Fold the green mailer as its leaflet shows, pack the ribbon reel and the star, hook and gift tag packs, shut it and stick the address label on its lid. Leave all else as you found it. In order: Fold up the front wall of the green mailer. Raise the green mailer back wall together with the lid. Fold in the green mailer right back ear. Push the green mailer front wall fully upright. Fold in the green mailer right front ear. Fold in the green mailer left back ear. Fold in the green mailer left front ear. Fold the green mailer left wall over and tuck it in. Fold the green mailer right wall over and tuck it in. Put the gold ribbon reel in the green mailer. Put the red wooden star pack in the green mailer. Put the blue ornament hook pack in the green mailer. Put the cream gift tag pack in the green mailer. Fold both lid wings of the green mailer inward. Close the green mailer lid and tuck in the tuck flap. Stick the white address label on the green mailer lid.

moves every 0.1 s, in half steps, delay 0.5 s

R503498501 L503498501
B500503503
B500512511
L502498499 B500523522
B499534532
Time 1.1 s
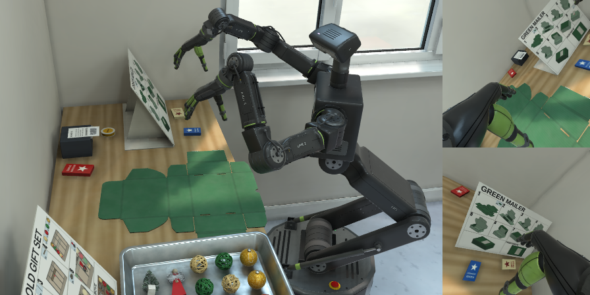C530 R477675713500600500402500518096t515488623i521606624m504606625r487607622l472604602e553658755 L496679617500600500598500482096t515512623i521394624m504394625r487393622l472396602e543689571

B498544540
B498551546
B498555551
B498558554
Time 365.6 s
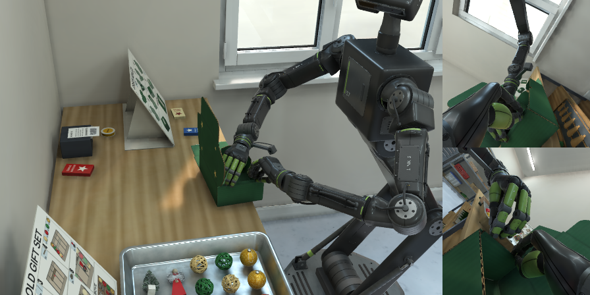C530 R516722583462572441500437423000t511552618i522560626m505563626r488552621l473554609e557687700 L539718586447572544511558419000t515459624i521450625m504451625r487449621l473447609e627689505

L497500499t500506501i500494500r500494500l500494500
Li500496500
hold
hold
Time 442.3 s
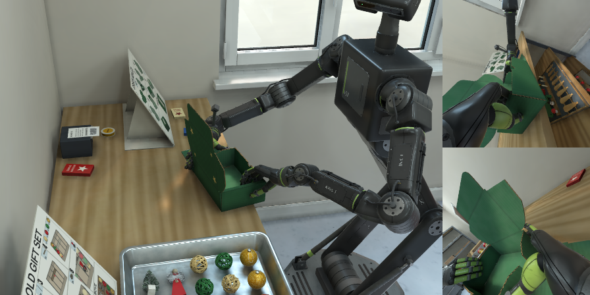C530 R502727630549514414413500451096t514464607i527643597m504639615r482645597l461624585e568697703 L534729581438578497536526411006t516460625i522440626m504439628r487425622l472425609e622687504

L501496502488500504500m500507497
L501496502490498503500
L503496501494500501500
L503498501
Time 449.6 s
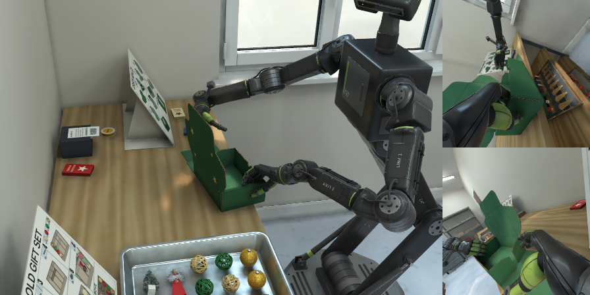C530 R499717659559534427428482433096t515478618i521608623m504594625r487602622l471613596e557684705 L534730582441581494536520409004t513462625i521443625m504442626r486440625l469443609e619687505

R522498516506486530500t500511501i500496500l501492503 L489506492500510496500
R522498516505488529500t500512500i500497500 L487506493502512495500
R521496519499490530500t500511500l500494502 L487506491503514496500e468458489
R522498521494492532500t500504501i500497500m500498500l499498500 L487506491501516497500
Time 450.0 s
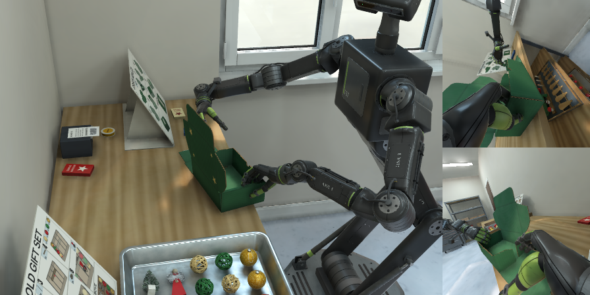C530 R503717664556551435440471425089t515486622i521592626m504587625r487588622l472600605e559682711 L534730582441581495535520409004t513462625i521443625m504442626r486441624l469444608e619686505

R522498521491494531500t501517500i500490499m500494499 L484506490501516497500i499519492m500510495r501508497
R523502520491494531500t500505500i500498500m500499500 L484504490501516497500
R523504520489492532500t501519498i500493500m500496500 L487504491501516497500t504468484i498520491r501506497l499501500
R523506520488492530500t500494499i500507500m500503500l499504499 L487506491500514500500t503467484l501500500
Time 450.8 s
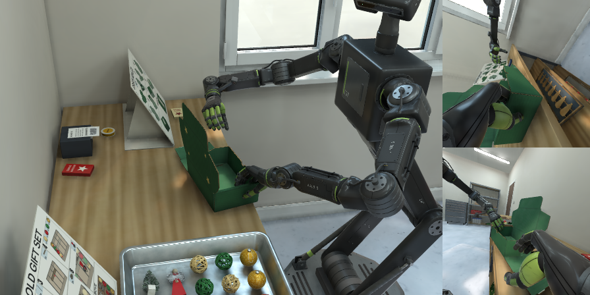C530 R511718673535572440471448420053t515514625i521580625m504583625r487586622l473585610e569682723 L528729580443582507516519403004t516461625i524442626m503443626r486444623l472443609e607671501

R521512510492494524500
R516508505493496517500 Lt502468485i499522491r501504498l501501500
R510502502496498509500e505498506
R504500500
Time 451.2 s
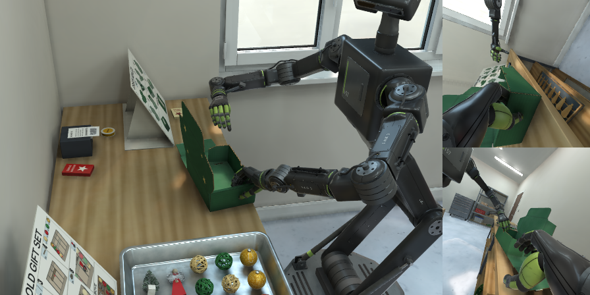C530 R515720677521574436489437423062t515509624i521585625m504585625r487586622l472588609e575684727 L526730579443582511509519402004t515460625i521441626m503443626r487445622l472444609e601662501

hold
hold
R492502502500504500500 Lt500468484i496522490m501509496
R480506505498510501500
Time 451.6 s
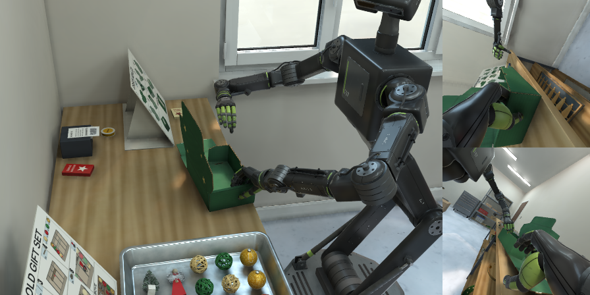C530 R519722679511573433502432427063t515508624i521585625m504586625r487586622l472588610e580686729 L525729579443582511508519402004t516461625i523441626m503443626r487445622l473444609e600663501

R467512505496516504500
R455514505494520505500
R451516500493524504500 L503500501502500499500
R453516495493524504500
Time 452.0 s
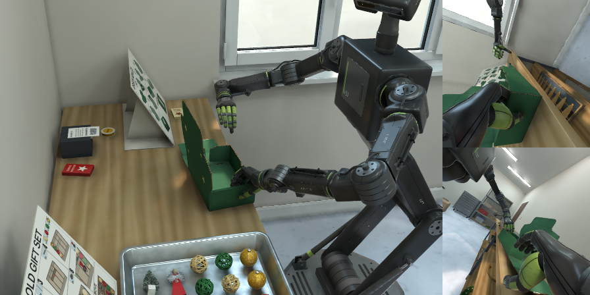C530 R519723679511573432502432427063t515508624i521585625m504586625r487586622l472588610e580685730 L525729579443582511508519402004t516461625i524441626m503443626r487445622l473444609e600663501

R455516487494522505500 L502500499
R457514481495520507500
R459512476494516505500
R463506471496514504500
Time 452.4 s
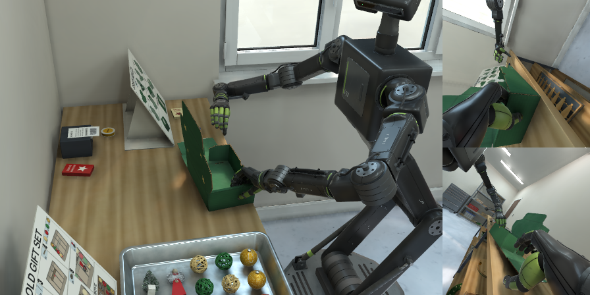C530 R510725680500570429495429430063t515508624i521585625m504586625r487586622l472588610e578688726 L525730579444582511508519402003t514460625i516441626m503443626r487445622l472444609e600663501

R472498463 Lt502469485r501504498
R483494457
R490488462
R497488472
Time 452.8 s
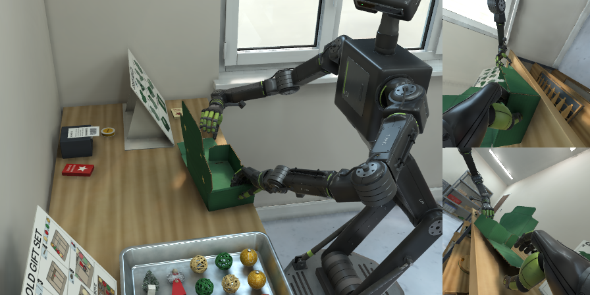C530 R499729677487566426487425435063t515508624i521585625m504586625r487586622l472588610e574691720 L525730579444582512508519402003t514460625i516441626m503443626r487445622l472444609e601663501

R500490487 Lt501469485i503523489r501503499l500501500
hold
R502496499
Lt499469485i498521490l500502500
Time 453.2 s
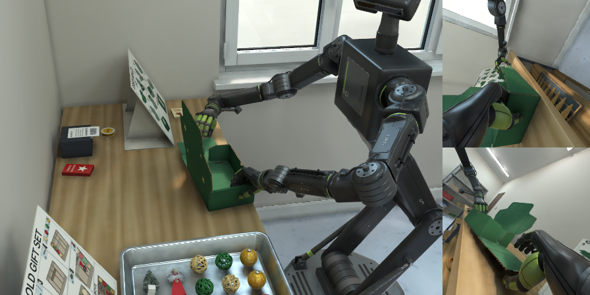C530 R493729669482565426485424437063t515508624i521585625m504586625r487586622l472588610e571693715 L525730579444582512508519402003t514460625i516441626m503443626r487444622l472444609e601663501

Li497520491m501508496r500502499
L502498499500500500500
Lt498469485i496521491l501502499
L503498501
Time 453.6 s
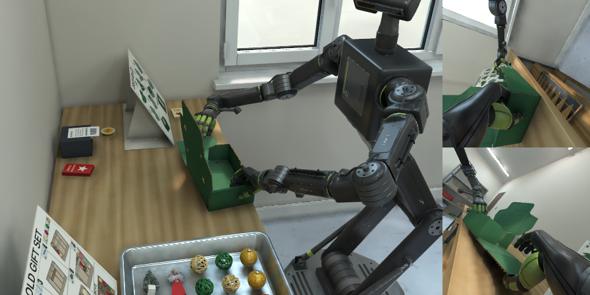C530 R493728667482565426485424437063t515508624i521585625m504586625r487586622l472588610e572693714 L525730579444582512508520402004t515461625i523441626m503443626r488445622l472445609e601663501

Li499522490m501509496l502503499
Li503524489
hold
Lt500477490i504520492m501507497r500502499l503502499
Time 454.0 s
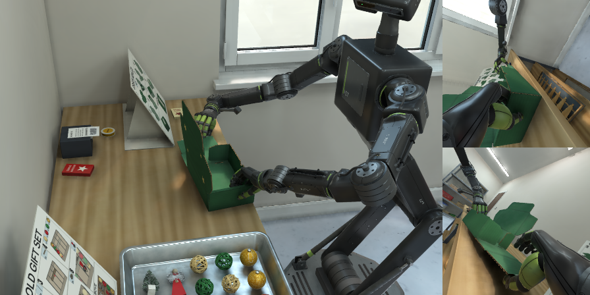C530 R493728667482565426485424437063t515508624i521585625m504586625r487586622l472588610e572693714 L525730579444582511509520402004t515461625i522441626m503443626r487444622l471445610e601663501

Lt500492497i500506498m500502499r500501500l501501500
Lt499501500i498499500m500499500r500499500l500499500
Lt499502500i496497500m499496500r500496500l499498500
Lt499504500i497495500m500495500r500495500l499494500
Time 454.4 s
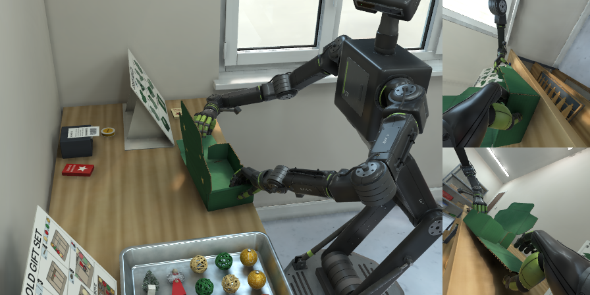C530 R493728667482565426485424437063t515508624i521585625m504586625r487586622l472588610e572693714 L525730579444582511509520402004t513460625i517441625m503443626r487444622l470446609e601663501

Lt500516499i500485499m500485499r501491499l501483500
Lt501515499i501488499m500490499r500490500l501486500
Lt501510499i503495499m501494499r500491500
Lt501502500i503502500l502497499
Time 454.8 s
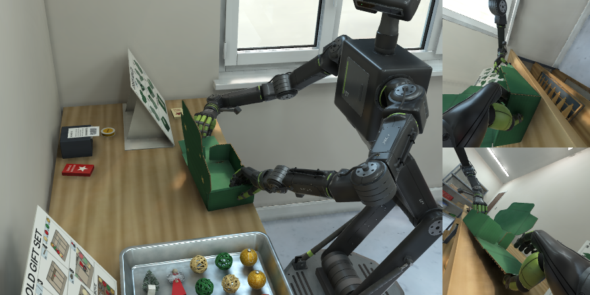C530 R493728667482565426485424437063t515508624i521585625m504586625r487586622l472588610e572693714 L525730579444582512509520402007t514463625i517440626m503442626r487443622l470445610e601663501

Li503503500l502498500
L503496501
L506486499498496496500m500501500
L510474497497492490500i501500501
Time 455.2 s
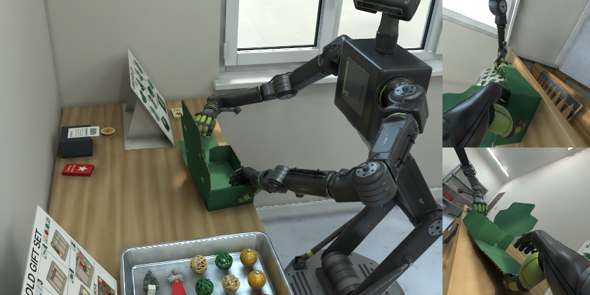C530 R493728667482565426485424437063t515508624i521585625m504586625r487586622l472588610e572693714 L525730579444582512509520402030t514474625i516428625m503430625r488435622l470431610e601663501

L509458500496486484500
L506448504498482479500
L500446504499480476500i500501500
L497454508500480473500
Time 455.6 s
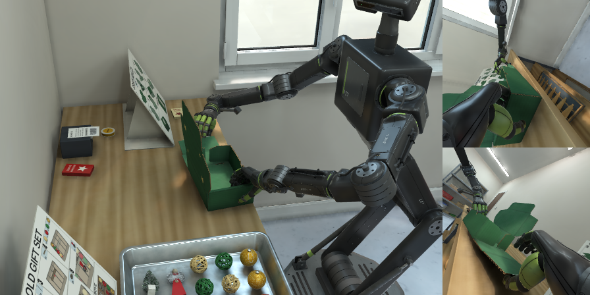C530 R493728667482565426485424437063t515508624i521585625m504586625r487586622l472588610e572693714 L525729579444582512509520402032t514476624i520430625m504430625r487430622l472428609e601663501

L494470514503480474500
L490486521505480475500
L486494530505480475500
L479496538504480478500
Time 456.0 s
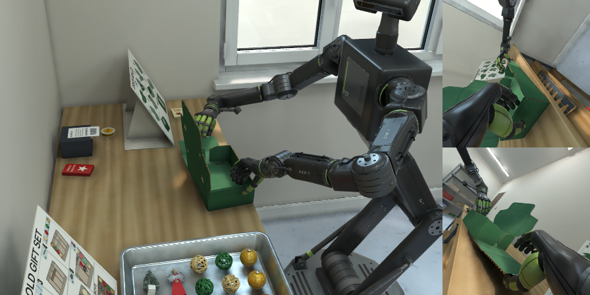C530 R493728667482565426485424437063t515508624i521585625m504586625r487586622l472588610e572693714 L526720579454589504522516404031t515476625i521430626m504431625r487430622l473428609e599656500

L478496536503484483500
L483496529503490487500
L492496515502494495500
hold
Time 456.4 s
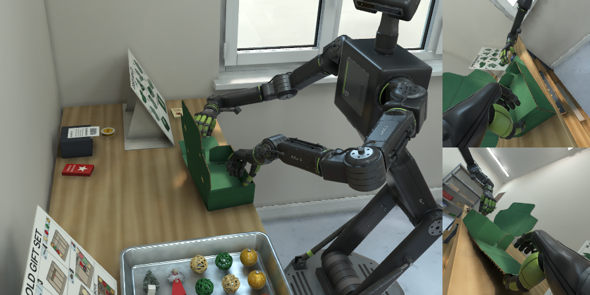C530 R493728667482565426485424437063t515508624i521585625m504586625r487586622l472588610e572693714 L525716582472596501539512409031t515476625i521431626m504431625r487430622l473428609e594654502

L504498498
hold
hold
hold
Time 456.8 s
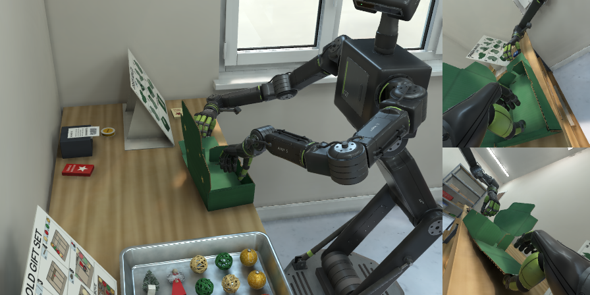C530 R493728667482565426485424437063t515508624i521585625m504586625r487586622l472588610e572693714 L521715589484599501549508413031t515476625i521431626m504431625r487430622l473428609e586654509

hold
L503498496
hold
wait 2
L496504506501498497500t500494500i500506500m500504501r500506500l500505500
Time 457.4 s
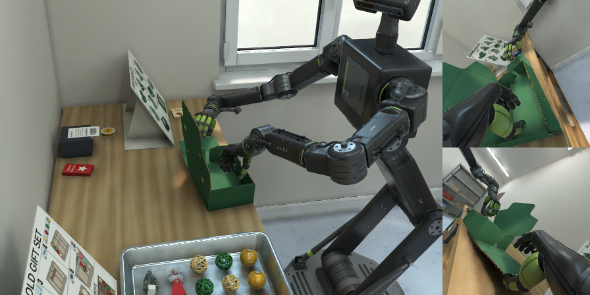C530 R493728667482565426485424437063t515508624i521585625m504586625r487586622l472588610e572693714 L521715589484599501550508414031t515476625i521431626m504431625r487430622l473428609e585654510

L489512514503494492500
L481522521505490488500i500506500m500505500r500506500l500505500e472508530
L479530524504488487500t500495500i500506500m500506500r500506500l500506500
L482538522504486487500t500496500i500506500m500506500r500506500
L488544517505486488500t500495500i500506500m500506500r500506500l500506500
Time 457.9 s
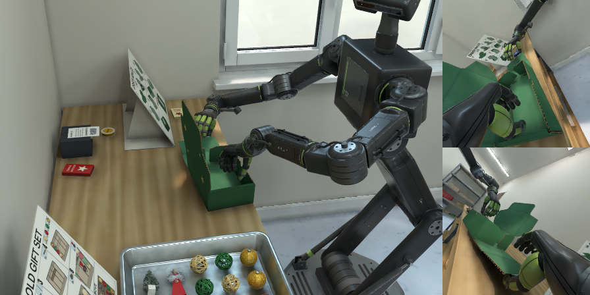C530 R493728667482565426485424437063t515508624i521585625m504586625r487586622l472588610e572693714 L521715589484599501550509414031t515476625i521431626m504431625r487430622l473428609e585654509

L495546512502490495500t500495500i500507500m500506500r500506500l500506500
L497546508500494500500t500495500i500507500m500506500r500506500l500506500
L501540506t500495500i500506500m500506500r500506499l500506500
L503530501501498502500t500495500i500504499m500506499r500505499l500506500
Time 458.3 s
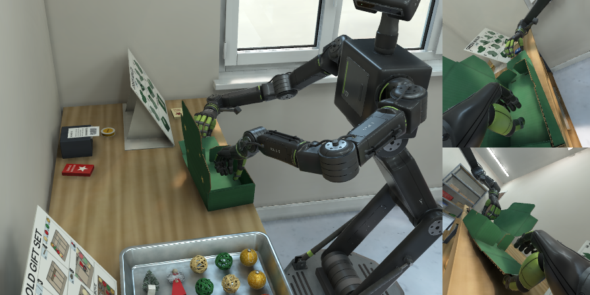C530 R493728667482565426485424437063t515508624i521585625m504586625r487586622l472588610e572693714 L517720593492600502556506417018t515470625i521438626m504436626r487437622l472434610e580656515

L503520501t500495500
L504516498500498500500t501495498i500503499
L503512496t502483494i499507497m500504498
L503510496t504472487i499513494m501507497
